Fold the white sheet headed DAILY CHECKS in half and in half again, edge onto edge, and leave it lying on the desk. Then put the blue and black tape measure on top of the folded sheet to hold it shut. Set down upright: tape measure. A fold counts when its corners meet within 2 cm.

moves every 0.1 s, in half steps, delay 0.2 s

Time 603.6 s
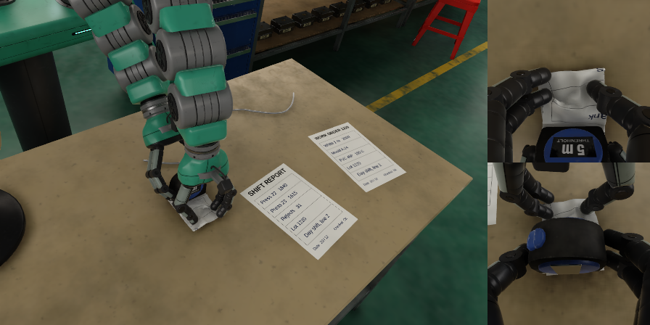C544 R491643373545567441421499438065t500457645i512539646m488540646e428541414 L502647359512598486415503447034t500526646i512475647m488476646e467552420

Re492504486 Lt500501500m500493503
R502502499502500503500e492504486 Lt500501500
R503500498 Lt500501500
R503500498501500502500e490506487 Lt500500501
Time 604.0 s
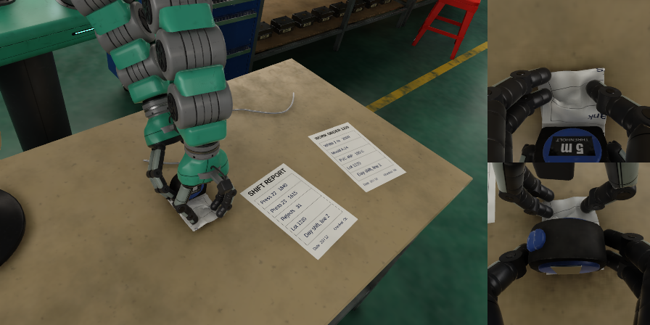C544 R491643373543570443421498438065t500457645i512539646m488540646e427540413 L501647359512598486415503447033t500526645i512475647m488476647e467552420

R502502499e486512483 Lt500500501
Re485512484 Lt500499500
R502502499500500503500e488510489 Lt500500499m500493502
hold
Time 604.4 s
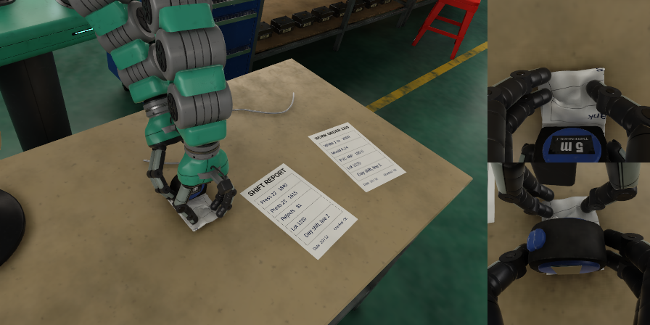C544 R491643373542572445421498438065t500457645i512539646m488540646e425541410 L501646359512598486415503447033t500526646i512475647m488476647e467552420

R502500499501500502500e488510492 Lt500501500
Lm500493503
R502502499501500502500e492510493 Lm500492503
hold
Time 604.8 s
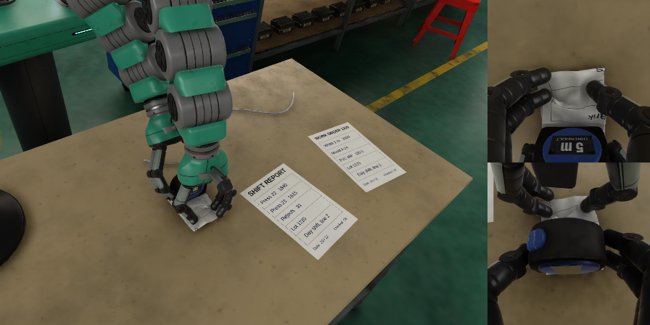C544 R491643373541572445421497438065t500457645i512539646m488540646e423543408 L501647359512598486415503447033t500526645i512475647m488475646e467552420

hold
hold
hold
hold
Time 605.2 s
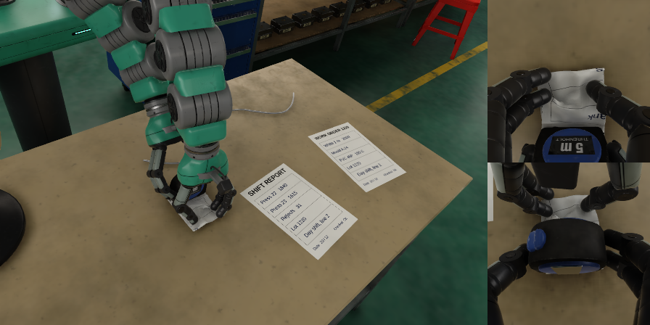C544 R491643373541573445422497438065t500457645i512539646m488540646e421544407 L501647359512598486415503447034t500526645i512475647m488475646e467552420

R502500499
R502500499500496500500
R502500499500494500500
R499502498500494500500 Lt500501501
hold
R500502500500496500500
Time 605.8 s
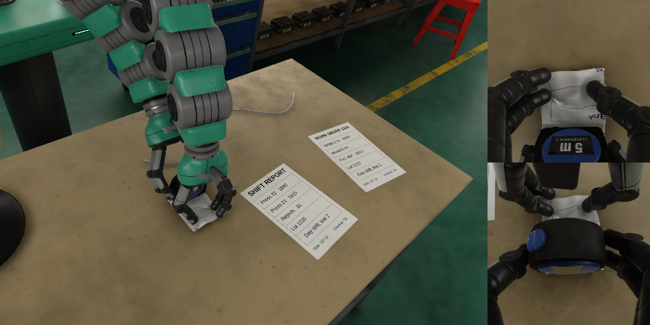C544 R491643373542573446423497437065t500457645i512539646m488540646e421544406 L501647359512598486415503447034t500526645i512475647m488475646e467552420

R498502501500494500500 Lm500492503
R497502500500494500500 L501514502
R497502500501494502500
R497502500501494502500
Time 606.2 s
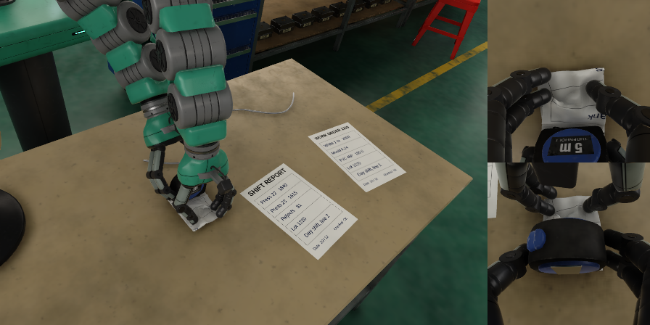C544 R491643373544573448425498434065t500457645i512539646m488540646e419544405 L501647359512598486415503447033t500526646i512475647m488475646e467552420

R498502501500494500500 Lm500491503
R497502500500494500500
R499502498500494500500
R499502498500494503500
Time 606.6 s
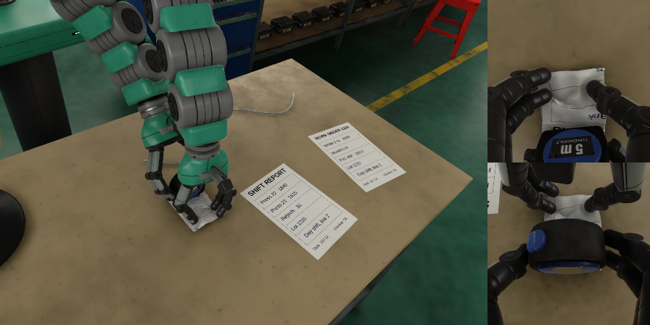C544 R490643373546573450428498431065t500457645i512539646m488540646e418544403 L502647359512598486415503447034t500526646i512475647m488476646e467552420

R499502498
R499502498500498500500
hold
Lm500490503
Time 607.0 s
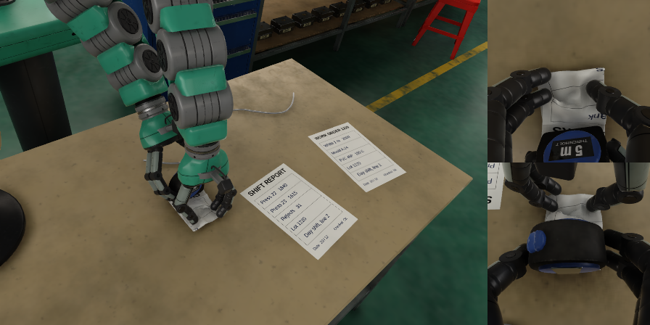C544 R490643373548573451431497428065t500457645i512539646m488540647e417543401 L502647359512598486415503447034t500526646i512475647m488476646e467552420

Lt500501500
hold
hold
R500500500499500498500t500529494i500477496m500477496
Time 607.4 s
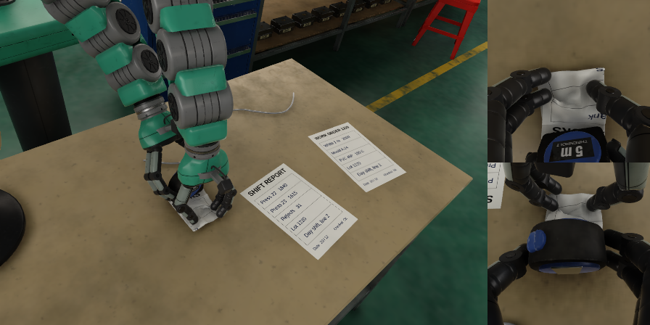C544 R490643373548573452431498427065t500457645i512539646m488540646e416544401 L502647359512598486415503447034t500526646i512475647m488476646e467552420

R500498497496502498500t500531493i500475495m500475495
R500496497496502498500
R500496500495502497500
R500496500493502495500 Lm500489503
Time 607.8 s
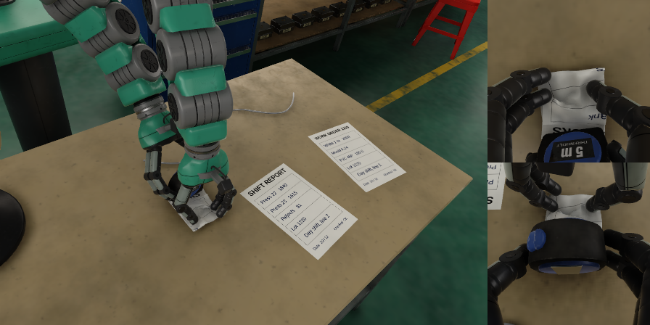C544 R490643373549572450431497428065t500457645i512539646m488540646e415544401 L502647359512598486415503447034t500526646i512475647m488476646e467552420

R503496500493502495500i500475495
R504496499493504495500
R506498498493506495500
R504500499493504495500
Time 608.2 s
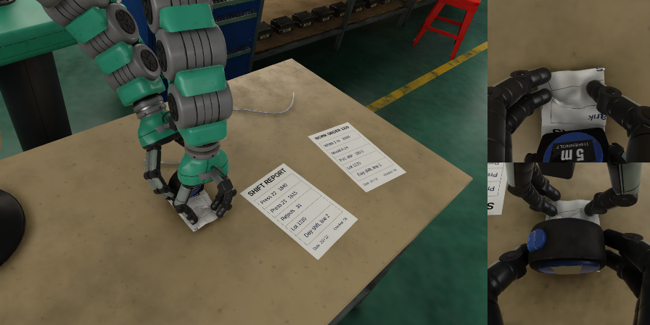C544 R490642373550569447430497429065t500457645i512539646m488540646e415546401 L501647359512598486415503447034t500526646i512475647m488476646e467552420

R504500502493504495500
R501500502495504497500
R500502500495504497500e513504513
R502504499495502497500e518502513
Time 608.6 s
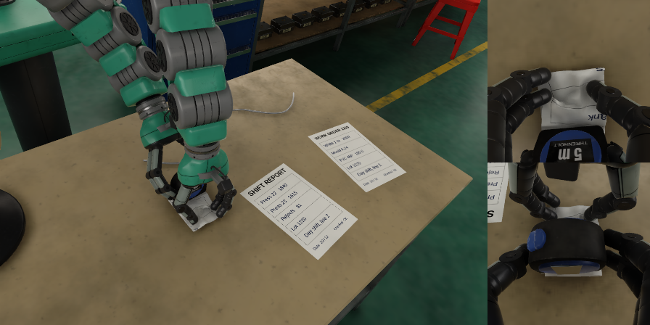C544 R491642373551564442427496432065t500457645i512539646m488540646e416549403 L501647359512598486415503447034t500526645i512475647m488475646e467552420

R501504502496502498500e517502512 Lt500501500
R501502502e510500510 Lt500501500
Lt500501500
Lt500500501m500488503
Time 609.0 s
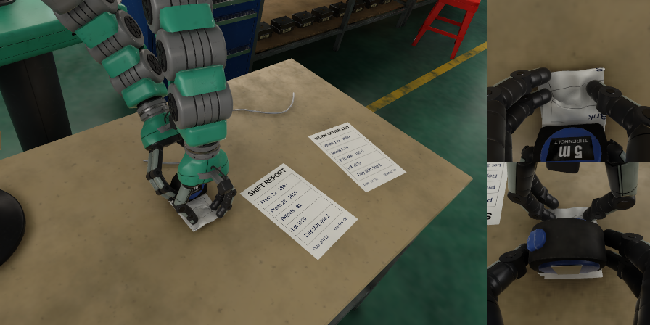C544 R491642372551561439426495433065t500457645i512539646m488540646e419550405 L501647359512598486415503447034t500526645i512475647m488475646e467552420

Lt500500501
Lt500500501
Lt500501500
hold
R500502500
Lm500489504
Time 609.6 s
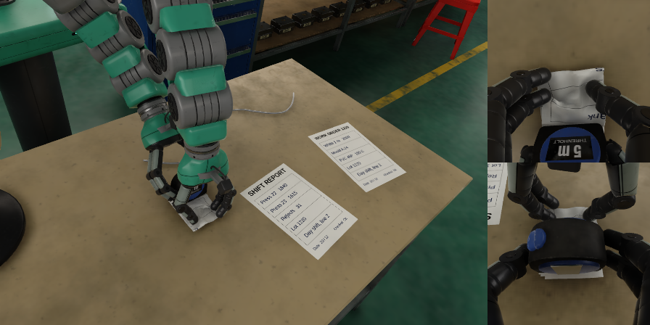C544 R491643373551561439426495433065t500457645i512539646m488540646e419549406 L501646359512598486415503447033t500525646i512475647m488475646e467552420

R500502500
hold
R500504500 Lm500488503
hold
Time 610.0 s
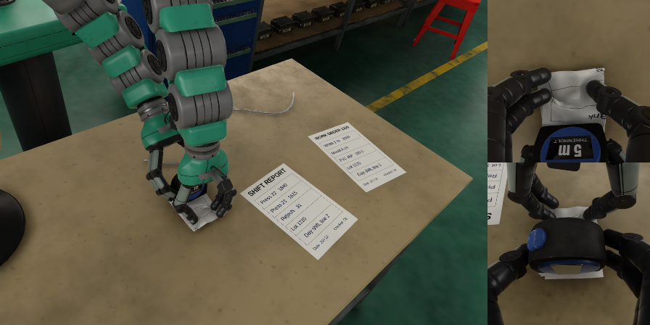C544 R491643372551561439426495433065t500457645i512539646m488540646e419550406 L501646359512598486415503447034t500526646i512475647m488475647e467552420

hold
hold
R500502500
hold
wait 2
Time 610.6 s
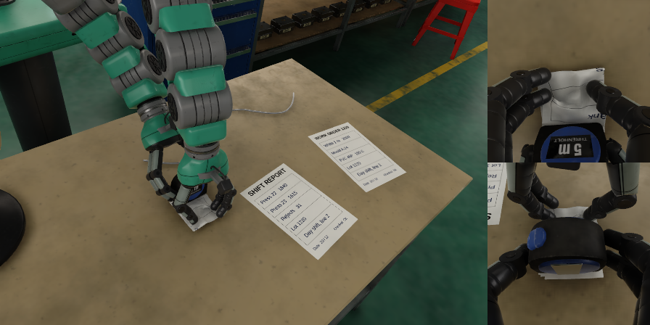C544 R491643372551561439426495433065t500457645i512539646m488540646e419550406 L501646359512598486415503447034t500526646i512475647m488475647e467552420

hold
R500502503
hold
R497504502
hold
R497502502
Lm500487503
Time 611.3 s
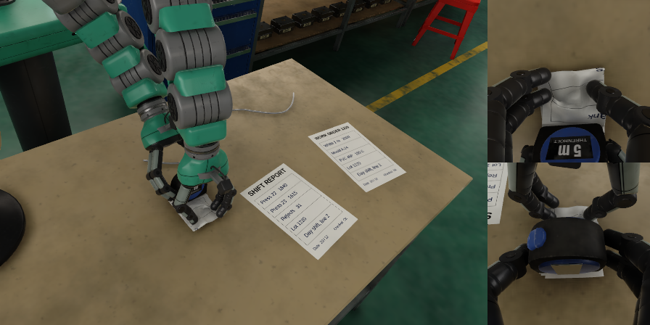C544 R491643373551561439426495433065t500457645i512539646m488540646e419550406 L501646359512598486415503447034t500526646i512475647m488475647e467552420

R498502501
hold
hold
R499502498
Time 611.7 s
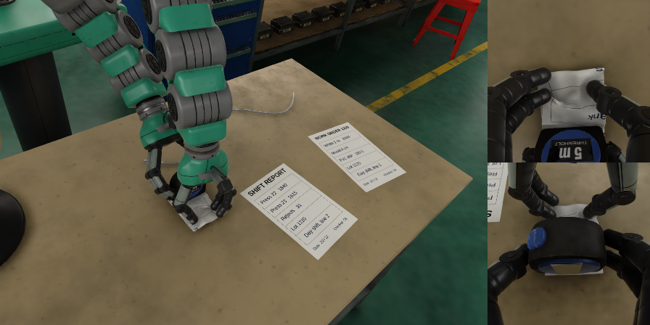C544 R490643373551561439426495433065t500457645i512539646m488540646e419550406 L501646359512598486415503447034t500526645i512475647m488475647e467552420

hold
Lm500487502
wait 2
L501500502
Lt500501500m500488503
L503496500
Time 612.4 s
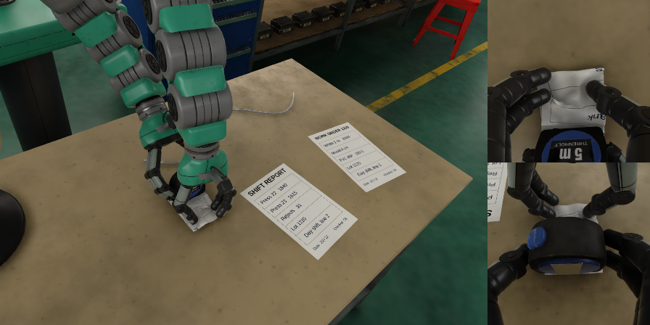C544 R490643373551561439426495433065t500457645i512539646m488540646e419550405 L501647359512598486415503447034t500526645i512475647m488474646e467552420

L502492499498502501500t500499500i500501500m500498500
R500502500 L503488498495502504500t500494499i500505499m500508498
L504486499492502503500t500488497i500509498m500515496
L506488501491502502500t500486495i500511497m500517496
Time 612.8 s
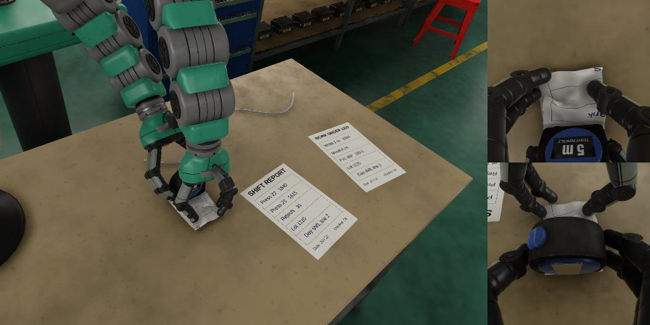C544 R490643373551561439426495433065t500457645i512539646m488540646e418550405 L502645359511598485415501448039t500526645i512475647m488465648e467551421

L504490499492502503500t500505501i500496501m500503500
L504496499491502505500
L504500499491502505500
L504502499494502505500
